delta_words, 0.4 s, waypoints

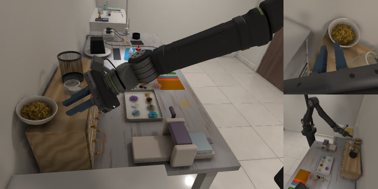R -165 319 379, -84 47 -25, -49 -49 72, 18. Camera 579, 4 57 82, 100 -8 0

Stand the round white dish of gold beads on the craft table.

R left 25 up 2 near 16 tipaway 9 ccw 1 tipright 7
